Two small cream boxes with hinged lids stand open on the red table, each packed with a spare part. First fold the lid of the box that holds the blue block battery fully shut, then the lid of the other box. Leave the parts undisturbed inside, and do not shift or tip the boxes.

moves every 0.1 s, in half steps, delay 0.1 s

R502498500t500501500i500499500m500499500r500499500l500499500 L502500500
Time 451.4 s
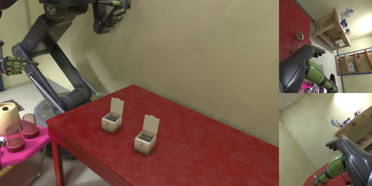C527 R394600496600498503502459409096t515488623i521606624m504606625r487607622l472604602e321564565 L464550560429495430435465568096t515512623i521394624m504394625r487393622l472396602e444594657

R514496503497498506500t500511501i500488501m500488500r500488500l500491505
R534492504490496510500t500512501i500486501l500492504
R556488507484492517500t500514501i500487500m500488500r500489500
R570484509481490523500t500513500i500488500m500488500r500488500l501489503
R577480513479490526500t500512500i500490500m500488500r500488500l500490502
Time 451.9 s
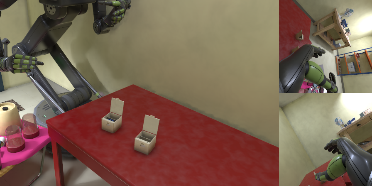C527 R404598497599511508512451414069t515505625i521587625m504590625r488591622l473591609e321563562 L464551560429495430435465568096t515512623i521394624m504394625r487393622l472396602e444594657

R579480513477490526500t500505500i500495500m500495500r500495500l500495501
R579478513477490526500t500504500i500497500m500495500r500496500l499501499
R581478511477490526500t500508500i500496500m500498500r500497500l499501498
R581478511477490526500t500499500i500499500m500499500l499503498
R581478513476490528500t501510499i500494500m500496500l499500498
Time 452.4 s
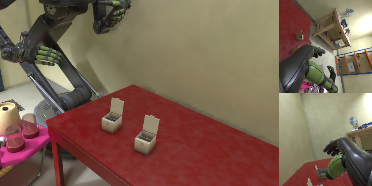C527 R425594501592536512533439428051t515515625i521580625m504582625r488582622l473583610e321563555 L464551560429495430435465568096t515512623i521394624m504394625r487393622l472396602e444594657

R581478515476488528500t500498500i500501500m500499500
R581476513479488526500
R581478513479490526500
R583480514477490526500
R583482514477490526500
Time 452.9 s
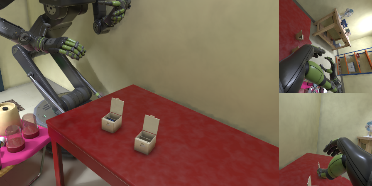C527 R447589505579561511556436447052t515513625i521580625m504581625r488581622l472583609e327560537 L464551560429495430435465568096t515512623i521394624m504394625r487393622l472396602e444594657

R583484514477490526500
R583488514477488526500
R583494512479488525500
R574500508481492523500
R560506503482494519500
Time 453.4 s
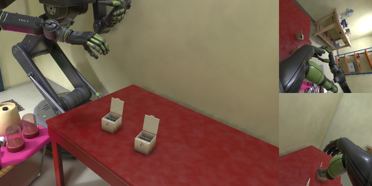C527 R468588508562579503575443466052t515513625i521580625m504581625r488581622l472583609e345554511 L464551560429495430435465568096t515512623i521394624m504394625r487393622l472396602e444594657

R538506503490496512500 L502498502
R514500503495498505500
R502498502
hold
hold
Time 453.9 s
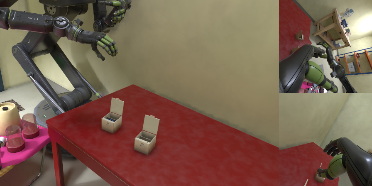C527 R472589508557582500578445471052t515513625i521580625m504581625r488581622l472583609e350553507 L464551560429495430435465568096t515512623i521394624m504394625r487393622l472396602e444594657

hold
hold
R502496502
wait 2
R502498502
R502502502 L502502502
R502510502e501504494 L502510502e500512500
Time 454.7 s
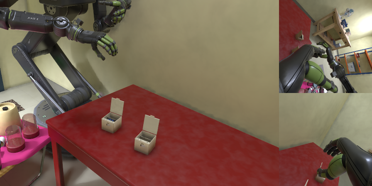C527 R472589508557582500578445471052t515513625i521580625m504581625r488581622l472583609e351553507 L464551560429495430435465568096t515512623i521394624m504394625r487393622l472396602e444594657

R502522502e501516494 L500524502e500526498
R500534500e500532498 L500534502e500538498
R500544502e500544502 L500542502e498542500
R500552502e499550504 L502552502e495544505
R502550502e499548504 L502550500e497542504
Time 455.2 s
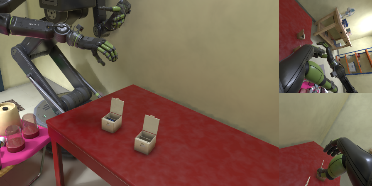C527 R472598508557582500578445471052t515513625i521580625m504581625r488581622l472583609e351563507 L464560560429495430435465568096t515512623i521394624m504394625r487393622l472396602e443603657

R502542500e500544502 L502542500e500540502
R502536500e500538500 L500536502e500540498
R500536500e498538500 L500538502e500540498
R500538502e498540500 L502540502e500540498
R500540502e500540500 L502540500e500540500
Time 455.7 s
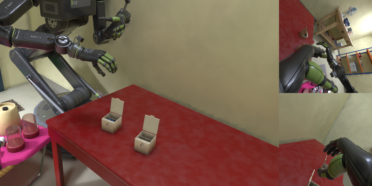C527 R472610508557582500578445471052t515513625i521580625m504581625r488581622l472583609e351574507 L464572560429495430435465568096t515512623i521394624m504394625r487393622l472396602e443614658

R502538502e500538500 L502538500e500540498
R502536500e500538500 L502536502e500540498
R502536500e500538500 L502536502e500540498
R500538500e500540500 L500540500e500540500
R500540500e500540500 L500540500e500540500
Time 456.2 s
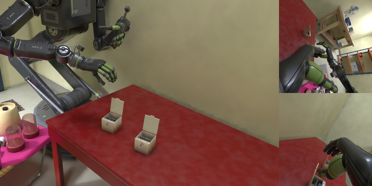C527 R472621508557582500578445471052t515513625i521580625m504581625r488581622l472583609e351585507 L464583560429495430435465568096t515512623i521394624m504394625r487393622l472396602e443625658

R502540502e500540500 L502540502e500540500
R502538502e500540500 L502538502e500540498
R502534500e500536498 L502534500e503540496
R502526500e499530494 L502524500e506538491
R502514500e499518496 L502514500e505526493
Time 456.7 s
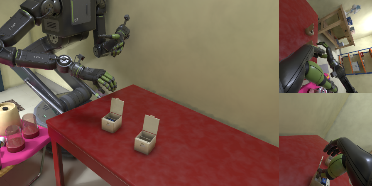C527 R472632508557582500578445471052t515513625i521580625m504581625r488581622l472583609e351595506 L464593560429495430435465568096t515512623i521394624m504394625r487393622l472396602e444636657

Re498506498
hold
hold
R500500502
hold
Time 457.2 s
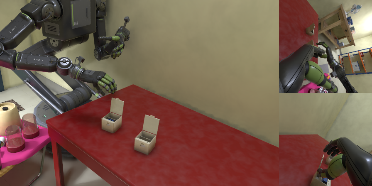C527 R472633508557582500578445471052t515513625i521580625m504581625r488581622l472583609e351596506 L464594560429495430435465568096t515512623i521394624m504394625r487393622l472396602e444637656

R506502509502498500500
R519506526506496501500
R531510541508494502500 L502500502
R534514547510494502500
R532516545510494500500
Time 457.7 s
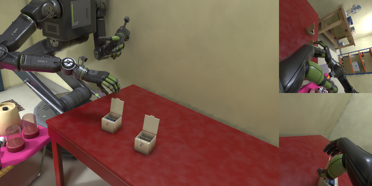C527 R477635516556582506580448471052t515513625i521580625m504581625r488581622l472583609e356600506 L464594560429495430435465568096t515512623i521394624m504394625r487393622l472396602e444637657

R529520540508494500500
R521526528504496501500
R510530512502498500500
R501528496
R493520482
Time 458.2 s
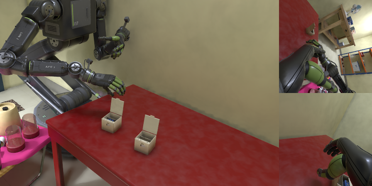C527 R482642522556582512581449471052t515513625i521580625m504581625r488581622l472583609e361607509 L464594560429495430435465568096t515512623i521394624m504394625r487393622l472396602e444637657

R487512473
R483510470
R484508468
R484510464502504500500
R485516462506506501500
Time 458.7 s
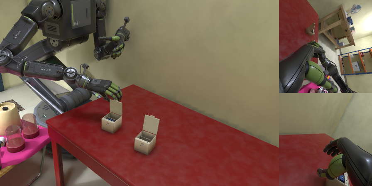C527 R477645513556582511581449470052t515513625i521580625m504581625r488581622l472583609e357603508 L464594560429495430435465568096t515512623i521394624m504394625r487393622l472396602e444637657

R486522465508510502500
R488526469507514503500
R492532476507514503500
R495532483508510502500
R496526487504506501500
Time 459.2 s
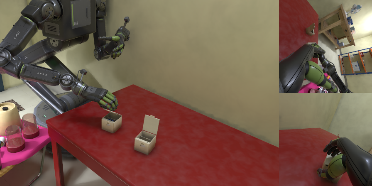C527 R475653505556582512578453458052t515513625i521580625m504581625r488581622l472583609e355606511 L464594560429495430435465568096t515512623i521394624m504394625r487393622l472396602e444637657

R498518491502504500500
R498512498
R500508500
R502508500
R502508500
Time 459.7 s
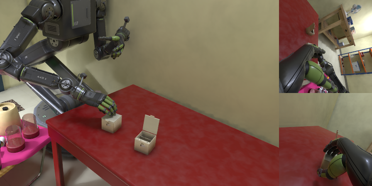C527 R474656504557582512577453457052t515513625i521580625m504581625r488582621l472583609e356608513 L464594560429495430435465568096t515512623i521394624m504394625r487393622l472396602e444637657

hold
hold
R504480501
R507452497
R521424488496498499500
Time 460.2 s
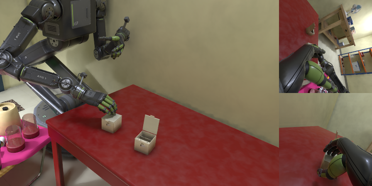C527 R475651504556582512577453457052t515513625i521580625m504581625r488581622l472583609e355606511 L464594560429495430435465568096t515512623i521394624m504394625r487393622l472396602e444637657

R535416478492496498500
R551422465490496498500
R564438453489496496500
R573458447489496496500
R578472444491498496500
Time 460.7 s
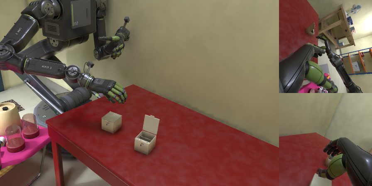C527 R491634491558581505577447465052t515513625i521580625m504581625r488581622l472583609e368596500 L464594560429495430435465568096t515512623i521394624m504394625r487393622l472396602e444637657

R582484442491498496500
R580494444491496496500
R568502452491498496500
R552506463492498498500
R528506481
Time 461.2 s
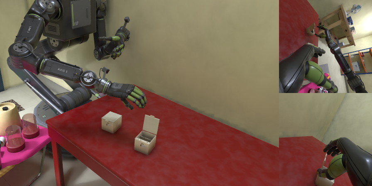C527 R508634479560580501577443470052t515513625i521580625m504581625r488581622l472583609e388591496 L464594560429495430435465568096t515512623i521394624m504394625r487393622l472396602e444637657

hold
hold
hold
hold
R502498502
R510500510500500498500
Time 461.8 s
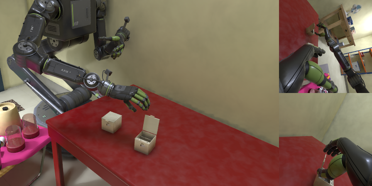C527 R509634478560580501577443471052t515513625i521580625m504581625r488581622l472583609e390590496 L464594560429495430435465568096t515512623i521394624m504394625r487393622l472396602e444637657

R524506525504496499500
R536512537508494502500
R541510540510492502500
R536516537510494502500
R529520530508496500500
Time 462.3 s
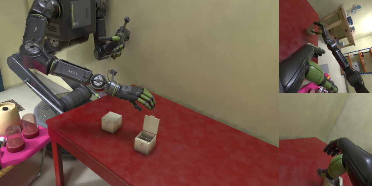C527 R517637486559580509578445471052t515513625i521580625m504581625r488581622l472583609e399590497 L464594560429495430435465568096t515512623i521394624m504394625r487393622l472396602e444637657

R519526520504496499500
R507526505
R498524491
R490516480
R485508473
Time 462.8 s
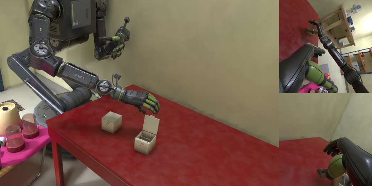C527 R520644488559580512579446471052t515513625i521580625m504581625r488581622l472583609e403592499 L464594560429495430435465568096t515512623i521394624m504394625r487393622l472396602e444637657

R483506470
R482508468502502502500
R480512464504504503500
R484514464506508501500
R486520467508512502500
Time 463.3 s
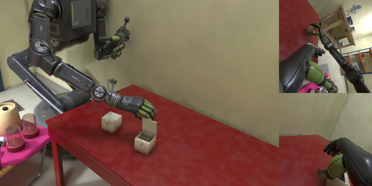C527 R515647478559580512579447468052t515513625i521580625m504581625r488581622l472583609e403589498 L464594560429495430435465568096t515512623i521394624m504394625r487393622l472396602e444637657

R489526471508512502500
R492532476508512502500
R495530485508510502500
R496522491
R497514495
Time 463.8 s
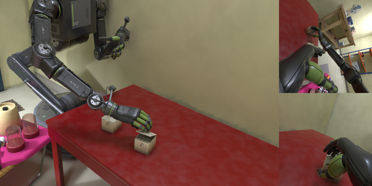C527 R513654472559580513576451457052t515513625i521580625m504581625r488581622l472583609e406593500 L464594560429495430435465568096t515512623i521394624m504394625r487393622l472396602e444637657

R498510498
R498508500
R498508502
R500508502
R500508502
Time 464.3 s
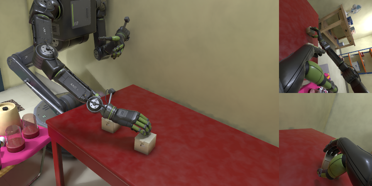C527 R513657471560579512575450457052t515513625i521580625m504581625r488583621l472583609e407594501 L464594560429495430435465568096t515512623i521394624m504394625r487393622l472396602e444637657

hold
Rr498497500
hold
R500494502t500488500i500512500m500513500r498509500l501507500
R498474502t500477499i500524499m500524500r498524500l500516496
R494444501t500478499i500522499m500522500r499522500l500516494
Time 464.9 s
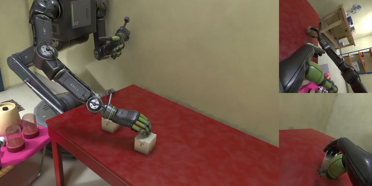C527 R512656471559580512575450457067t515507625i521588626m504589626r487588622l472589609e405593500 L464594560429495430435465568096t515512623i521394624m504394625r487393622l472396602e444637657

R484420499t500486498r501511499l499512494
R472412497r501503500
R462414495l499506497
R456418494
R452424493
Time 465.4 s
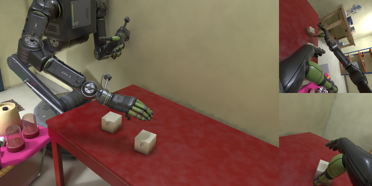C527 R506636470559580512575451457096t515488623i521605624m504606626r487607622l472603603e390580492 L464594560429495430435465568096t515512623i521394624m504394625r487393622l472396602e444637657

R452436493
R460452494
R474468497
R490486500
R498496502
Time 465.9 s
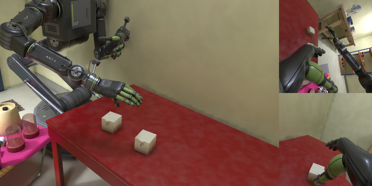C527 R496623467559580512575451456096t515488623i521605624m504606626r487607622l472605602e381570490 L464594560429495430435465568096t515512623i521394624m504394625r487393622l472396602e444637657

hold
hold
hold
hold
hold
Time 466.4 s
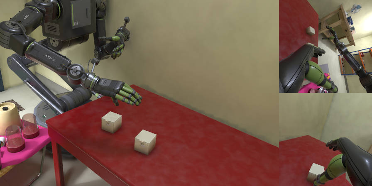C527 R495623468559580512575451456096t515488623i521605624m504606626r487607622l472605602e381570490 L464594560429495430435465568096t515512623i521394624m504394625r487393622l472396602e444637657

hold
hold
hold
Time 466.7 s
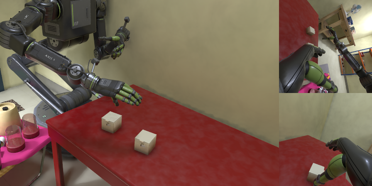C527 R495623468559580512575451456096t515488623i521605624m504606626r487607622l472605602e381570490 L464594560429495430435465568096t515512623i521394624m504394625r487393622l472396602e444637657

hold
hold
hold
hold
hold
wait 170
done
